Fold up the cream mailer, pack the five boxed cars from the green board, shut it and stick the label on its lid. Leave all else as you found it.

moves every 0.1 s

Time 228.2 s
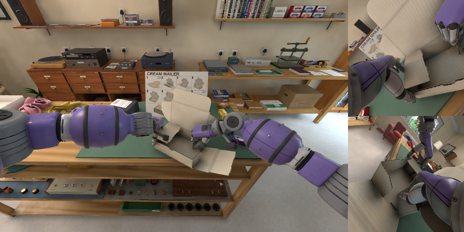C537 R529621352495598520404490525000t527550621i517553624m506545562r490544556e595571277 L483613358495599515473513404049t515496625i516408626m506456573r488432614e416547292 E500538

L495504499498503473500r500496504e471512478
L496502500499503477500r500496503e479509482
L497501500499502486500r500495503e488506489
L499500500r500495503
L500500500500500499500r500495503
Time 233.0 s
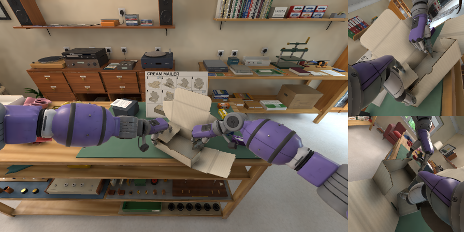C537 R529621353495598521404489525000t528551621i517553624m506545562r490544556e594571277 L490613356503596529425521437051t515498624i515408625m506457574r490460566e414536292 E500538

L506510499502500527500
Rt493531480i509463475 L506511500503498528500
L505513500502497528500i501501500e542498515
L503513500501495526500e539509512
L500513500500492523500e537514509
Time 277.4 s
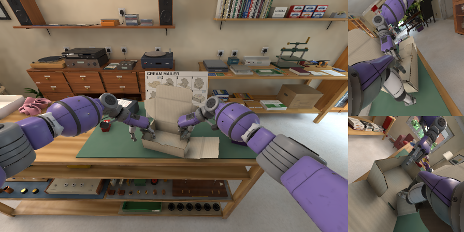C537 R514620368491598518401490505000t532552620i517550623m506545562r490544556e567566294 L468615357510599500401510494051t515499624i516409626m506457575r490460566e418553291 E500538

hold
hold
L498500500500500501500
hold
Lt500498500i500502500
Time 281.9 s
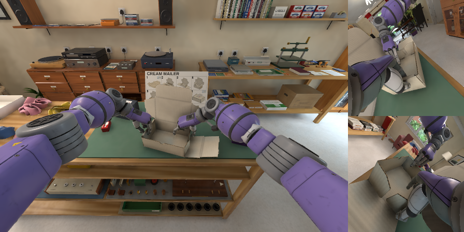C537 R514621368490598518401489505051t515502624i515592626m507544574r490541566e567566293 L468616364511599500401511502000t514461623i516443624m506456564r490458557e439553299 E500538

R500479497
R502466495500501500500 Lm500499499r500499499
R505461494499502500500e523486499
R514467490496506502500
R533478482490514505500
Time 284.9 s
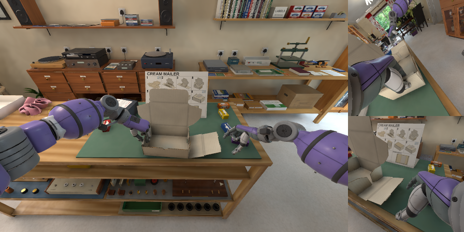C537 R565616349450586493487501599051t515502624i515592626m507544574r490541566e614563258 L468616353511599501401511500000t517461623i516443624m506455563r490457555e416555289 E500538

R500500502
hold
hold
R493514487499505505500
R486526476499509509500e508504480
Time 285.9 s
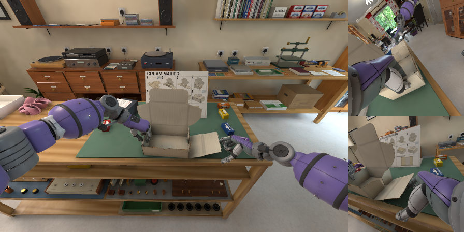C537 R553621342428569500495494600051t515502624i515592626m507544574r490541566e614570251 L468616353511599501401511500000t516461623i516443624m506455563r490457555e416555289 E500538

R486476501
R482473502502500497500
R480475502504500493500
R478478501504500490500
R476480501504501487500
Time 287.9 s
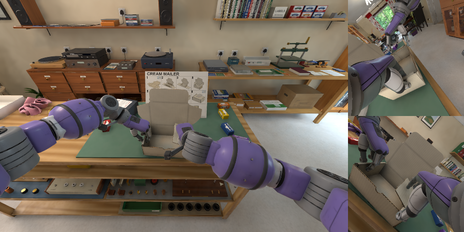C537 R510608346503595532483469594051t515502624i516592625m507544574r490541566e584577280 L468616353511599501401511500000t516461623i516443624m506455563r490457555e416555289 E500538

hold
R500502501
Ri500499501
hold
hold
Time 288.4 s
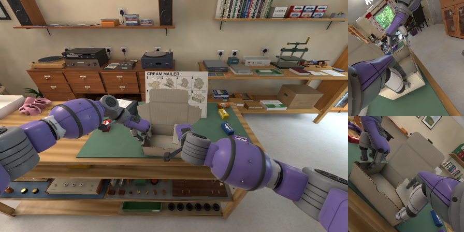C537 R510609346503595533483468593051t515502624i516592626m507544574r490541566e584577280 L468616353511599501401511500000t516461623i516443624m506455563r490457555e416555289 E500538

Ri500499500
R500502501499501500500
R497506504499505497500
R493511507499509494500i499498500
R492512507493506487500
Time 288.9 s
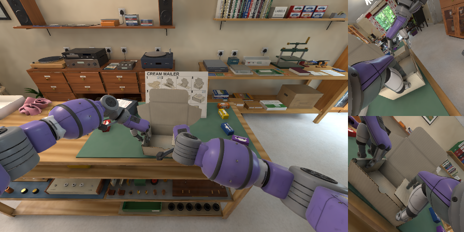C537 R509612347512595530489471595052t515500624i515591625m507544574r490541566e578579282 L468616353511599501401511500000t516461623i516443624m506455563r490457555e416555289 E500538

R494510506486501481500
R495510506482499478500e465483524
R496512505481499477500t501503501i501500500
R497513504481500478500
R499514503482502480500t500504501i501500500
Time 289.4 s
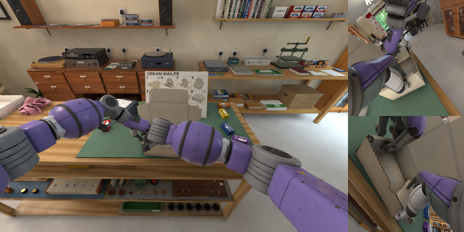C537 R508617348550586499485510598053t515500624i515592625m507544574r490541566e558572292 L468616353511599501401511500000t516461623i516443624m506455563r490457555e416555289 E500538

R502514500484505482500
R503513496486508484500t500505500
R503512494491517491500e467493501
R503508494499525498500t501504500e476489502
R505503496504519500500i501498500e491491503
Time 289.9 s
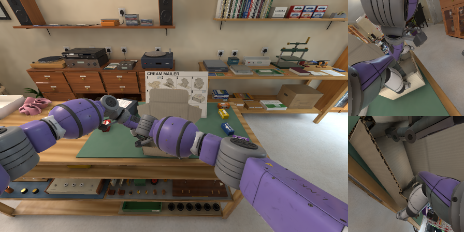C537 R509622344559575469516526595049t515504624i516593625m507544574r490541566e540567294 L468616353511599501401511500000t516461623i516443624m506455563r490457555e416555289 E500538

R506499498505507500500e507496503 Lt503465481i509538474
R507496498506501501500t500500501i499497501e515499503
R507493499507500501500e517501502
R506491499507499503500t500498500e520501501
R506491498507499506500
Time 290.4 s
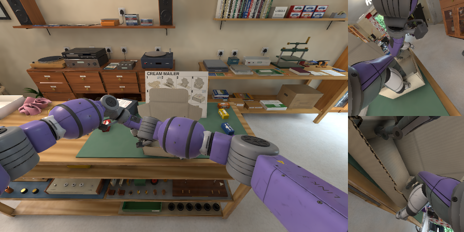C537 R511619343555580479515515598048t515503625i517590626m507544574r490541566e547566295 L469616353511599500401511500000t516461623i516443624m506455563r490457555e416555289 E500538

R506491499508499513500t500498499i497500499
R507492499508499520500i496500499
R507493499508499525500i497501499
R508494499509499527500
R508496499507499526500
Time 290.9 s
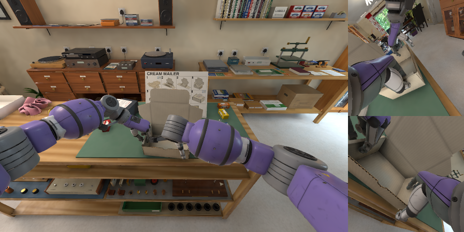C537 R513616343518598494509505599050t515502624i515591625m507544574r490541566e569571291 L469616353511599500401511500000t515460623i516443624m506455563r490457555e416555289 E500538

R506498499505500522500i499502500
R504499500503501514500
hold
hold
R501498501
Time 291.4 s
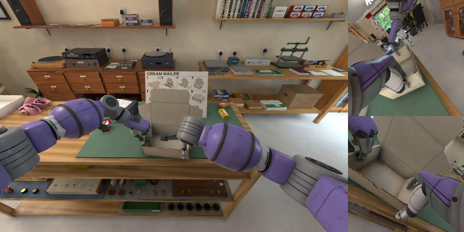C537 R514615342502600497508503600050t515502624i515591626m507544574r490541566e579574285 L469616353511599500401511500000t515460623i516443624m506455563r490457555e416555289 E500538

R502497501
R503497501
R504498501
R505499501
R505500500i498501499
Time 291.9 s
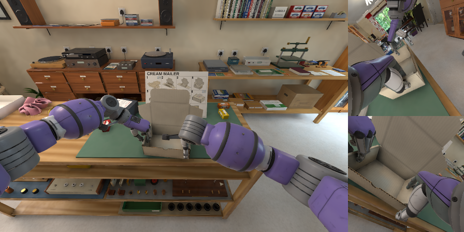C537 R515614342501600497508503600051t515502624i516592626m507544574r490541566e580573285 L469616353511599500401511500000t515460623i516443624m506455563r490457555e416555289 E500538

hold
Lt503466482i509539474
hold
Ri497500500
R501501501500501499500
R496503501498502491500
R490505500496503481500
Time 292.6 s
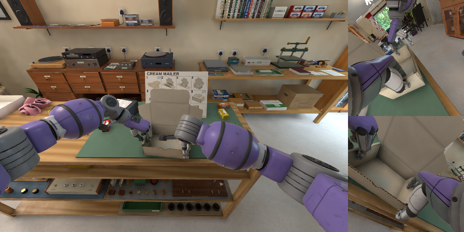C537 R514615342511599495510504599051t515502624i515593625m507544574r490541566e577573286 L469616353511599501401511500000t515460623i516443624m506455563r490457555e416555289 E500538

R488507500494503474500
R489507502492503472500i499498500
R491508503490503473500i499498500
R492510503489502477500
R494512503490502484500i500498500
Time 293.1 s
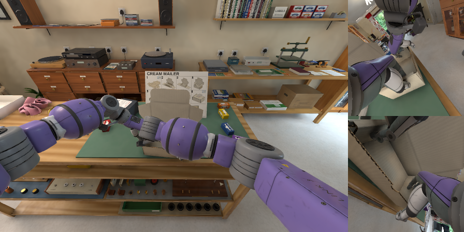C537 R511619342554581477518515597051t515502624i513592625m507544574r490541566e549568294 L469616353511599500401511500000t515460623i516443624m506455563r490457555e416555289 E500538

R497511503491502491500
R502507502495501496500
R506504500i501500500
R509502499i501501501
R510501499501500500500
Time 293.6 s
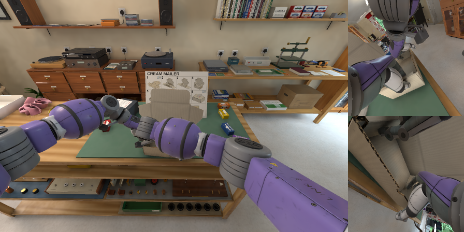C537 R511620342558577473519519596050t515502624i516591626m507544574r490541566e543567294 L469616353511599501401511500000t515460623i516442624m506455563r490457555e416555289 E500538

R510500499502500501500
R510499499503501502500 Lt504468482i509540473
R509499500
Ri497501499
Ri497502499
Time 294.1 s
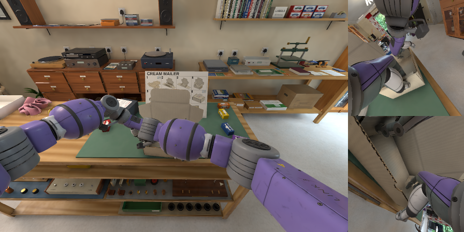C537 R512619342557579477517516597050t515502624i518591626m507544574r490541566e547568294 L469616353511599500401511500000t515459623i516442624m506455563r490457555e416555289 E500538

Ri496502499
R504501501
R499502501497503498500i495502499
R494503501494504498500i495502499
R492505499492503499500i495501499e482494501
R492507497492501500500i497500500e485493501
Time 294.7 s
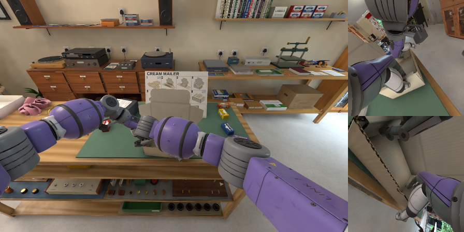C537 R510621341558575468521524595051t515502624i513593625m507544574r490541566e541567295 L469616353511599500401511500000t515460623i516442624m506455563r490457555e416555289 E500538

R495507497494500500500i499499500e491495501
R498506497496499500500e497497501
R502504498i502499500e503498502
R505501500499500501500i502499501e507497502
R507500500i502499501e509497503
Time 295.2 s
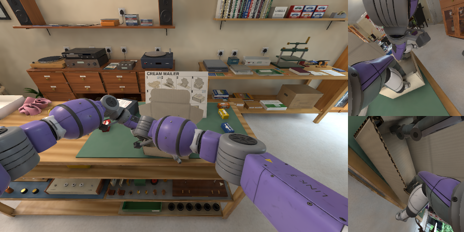C537 R510623340558573464520530593051t515502624i514592625m507544574r490541566e540565295 L469616353511599500401511500000t515460623i516442624m506455563r490457555e416555289 E500538

R508500499e509497503
R509500499501501499500e509498502
R509500500501502499500i500499500
R509499500502502500500
R507498500503502500500i498499500
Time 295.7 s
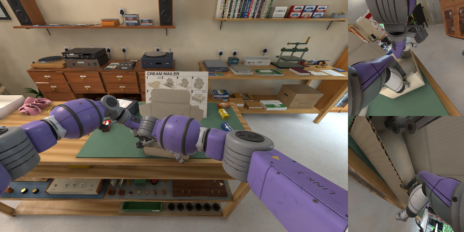C537 R512622339558574466519528594050t515502624i518591626m507544574r490541566e544563296 L469617353511599500401511500000t515459623i516442624m506455563r490457555e416555289 E500538

hold
R505500501i497500500
Ri496500499
hold
Ri495501499
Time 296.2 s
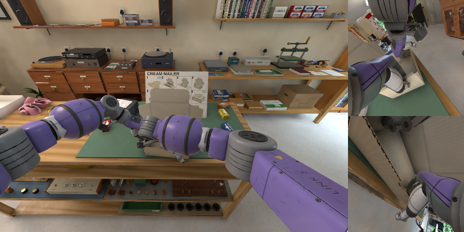C537 R513621340557575467519527594050t515502624i517591625m507544574r490541566e545563296 L469617353511599500401511500000t515459623i516442624m506455563r490457555e416555289 E500538

R504501500500501499500i495501499
Ri495501500
hold
Ri496501500
hold
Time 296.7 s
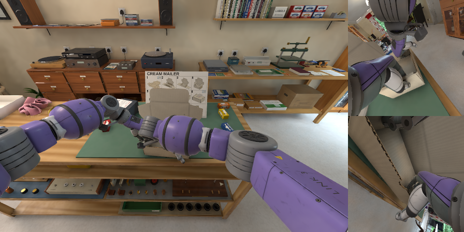C537 R513621339558575467519527594050t515502624i515591626m507544574r490541566e545564296 L469617353511599501401511500000t515460623i516442624m506455563r490457555e416555289 E500538

R504500500
R505500500i497502499
R506500501 Lt505468483i509541472
R506501501
hold
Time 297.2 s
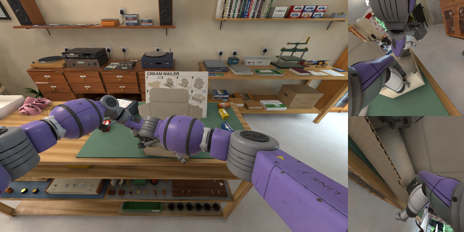C537 R514621339557575467519527594050t515502624i514591625m507544574r490541566e546564296 L469617353511599501401511500000t515460623i516442624m506455563r490457555e416555289 E500538

Ri498502499
Ri498502500
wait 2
R502501501
R499502502
R498501502501502499500
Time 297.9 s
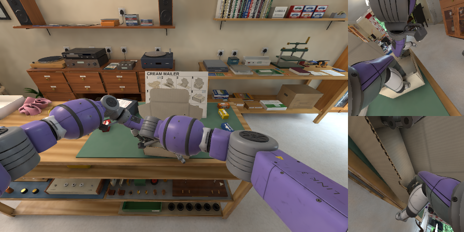C537 R513622340558575467519527594050t515502624i514591626m507544574r490541566e545564296 L469617353511599501401511500000t515460623i516442624m506455563r490457555e416555289 E500538

R498499501502502499500
R499497499505500500500
R500494498509499502500i500501499
R501492498510499504500i501501499
R502491499508500506500
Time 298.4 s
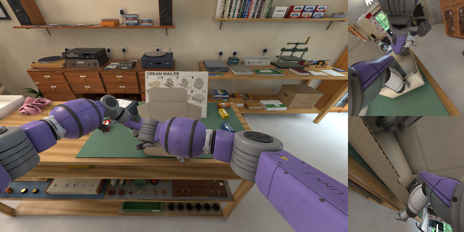C537 R513619339556580476519516597051t515502624i513593625m507544574r490541566e549564296 L469617353511599501401511500000t515460623i516443624m506455563r490457555e416555289 E500538

R503492499508500512500i501499500
R505492498509499520500i501499501
R507493498509499525500
R507495498509499526500e550506485
R506498498507499525500
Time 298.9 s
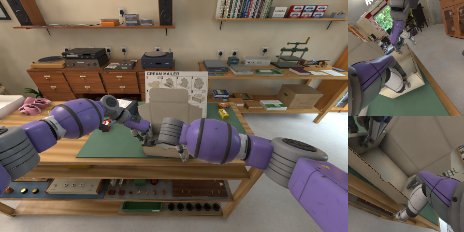C537 R514616339522597492513505599051t515502624i515592625m506544574r490541566e571567292 L469617353511599501401511500000t515460623i516443624m506455563r490457555e416555289 E500538

R505499499505499522500i500499500
R504500500503500514500
R501501500
R499501500500500501500
hold
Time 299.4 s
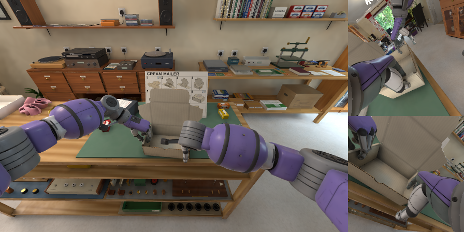C537 R515615339501600497512502599050t515502624i515592625m507544574r490541566e582569286 L469617353511599501401511500000t515460623i516442624m506455563r490457555e416555289 E500538

hold
R500502501m499500500
R500504501
R500505500
R499506500
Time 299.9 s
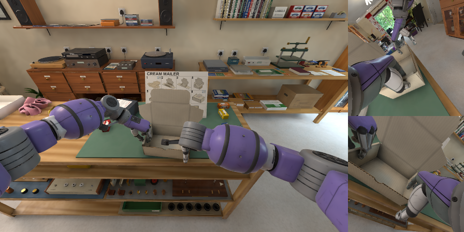C537 R515616339501600497512502599050t515502624i515592625m506543574r490541566e582569286 L469617353511599501401511500000t515460623i516442624m506455563r490457555e416555289 E500538

R499507500
R500509500
R501511500
R501513499m501501500
R501513499
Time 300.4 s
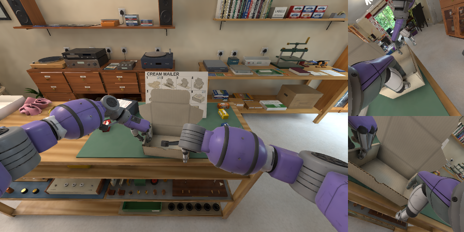C537 R515617340501600500512500599050t515502624i515592625m506543573r490541566e582570286 L469617353511599501401511500000t515460623i516442624m506455563r490457555e416555290 E500538

hold
Rm500501502
hold
hold
R502514499
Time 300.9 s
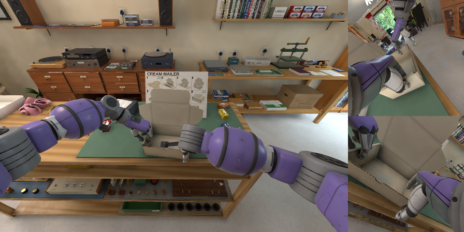C537 R515617340501600501511499599050t515502624i515592625m507543573r490541566e582570286 L469617353511599501401511500000t515460623i516442624m506455563r490457555e416555290 E500538

R502515499
Rm499501502 Lt506468483
R502514499m499501503
R501510500
R499504501
R496498502
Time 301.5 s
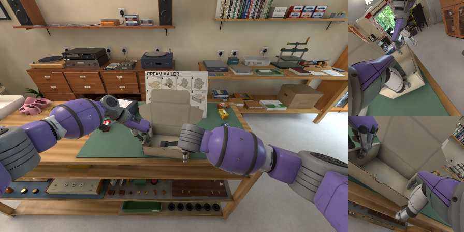C537 R514617339502600499512501599050t515502624i515592625m506543575r490541566e581570286 L469617353511599501401511500000t515460623i516442624m506455563r490457555e416555290 E500538

R494489503e496491507
R495470502498499501500
R500458498500496501500m500500499
R518465491502488501500
R537478484505481502500m501499498
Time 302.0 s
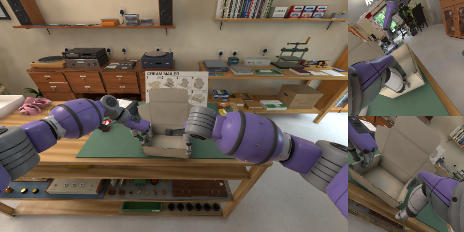C537 R519601337500600501499499600051t515502624i515592625m506544575r490541566e586563287 L469617353511599500401511500000t515460623i516443624m506455563r490457555e416555289 E500538

R546487480506477503500e566483458
R547491479506476503500e564478449
R547492479506475503500e558474441
R547492479506475503500e550469437
R548492478506475504500
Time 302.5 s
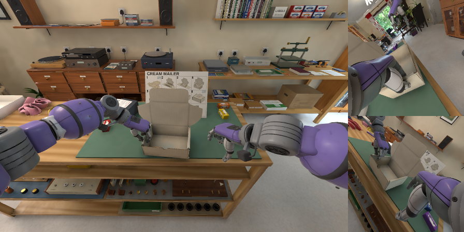C537 R544595325492599512455486588050t515502624i515592625m507543574r490541566e619550259 L469616353511599501401511500000t515460623i516443624m506455563r490457555e416555289 E500538

R547492479505476504500
R541492483505479503500
R536493486505482503500
R531495489504485503500
R520497494503491502500
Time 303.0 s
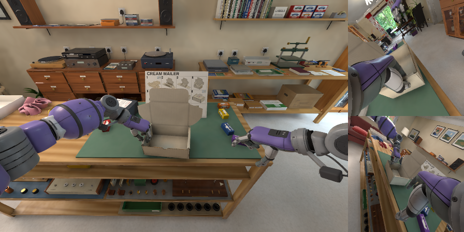C537 R563591317482597517429475566050t515502624i515592625m507543574r490541566e628536234 L469616353511599501401511500000t515460623i516443624m506455563r490457555e416555289 E500538

hold
hold
hold
hold
hold
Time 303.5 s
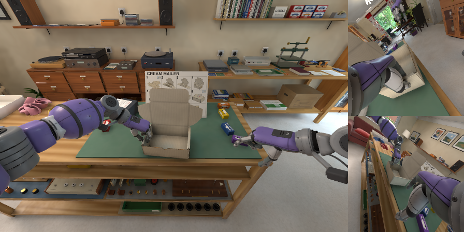C537 R564591317481597517428475565050t515502624i515592625m507543574r490541566e628535233 L469616353511599501401511500000t515460623i516443624m506455563r490457555e416555289 E500538

hold
R500501500
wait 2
R500500500
hold
Ri501501500m500500501
Rt500497500i502505500m499501511r500499505
Rt500492500i504510500m498515535r499500525
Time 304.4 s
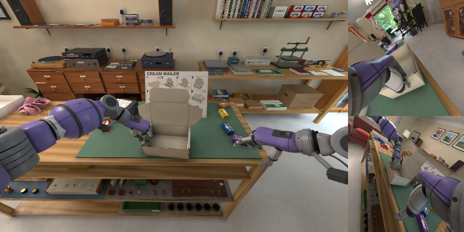C537 R564591317481597517428475565054t515500624i516595626m506543582r490539569e628535232 L469616353511599501401511500000t515460623i516443624m506455563r490457555e416555289 E500538

Rt500488499i505512499m498537546r498527550
Rt500489499m499557536r498555549
Rt500494499i502504499m500542515r498563527
Rm500524501r500536505
Rm500511499r500517498
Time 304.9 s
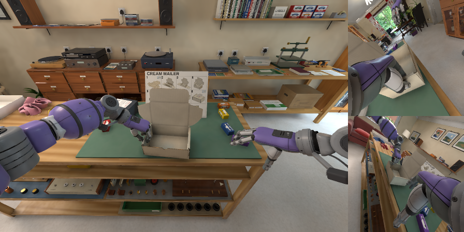C537 R564591317481597517428475565096t515488623i521606624m504601625r488601623e628535232 L469616353511599501401511500000t515460623i516443624m506455563r490457555e416555289 E500538

Rr500507499
hold
hold
L498505498e500498500 B501500501
L498505497e498498499 B503499501
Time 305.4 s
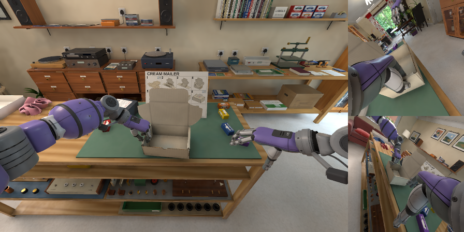C537 R564591317481597517428475565096t515488623i521606624m504606625r488607622e628535233 L468617353511599501401511500000t515460623i516443624m506455563r490457555e416555289 E500538

L497505496 B504499500
L497505495 B505498500
L496505494 B506498500
L496505493 B507497500
L495505492 B507497500
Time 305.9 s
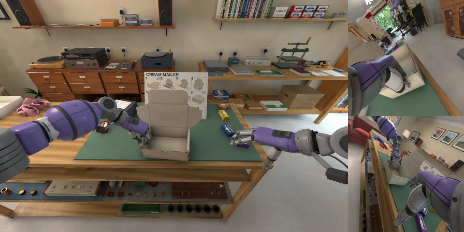C537 R564591317481597517428475565096t515488623i521606624m504606625r488607622e628535232 L467617349511599501401511500000t515460623i516443624m506455563r490457555e412554287 E500538

L495505491 B508496500
L495505489 B510496500
L494505488 B511496500
L494505488t507468483i509540472 B512496500
L494505487 B512495500
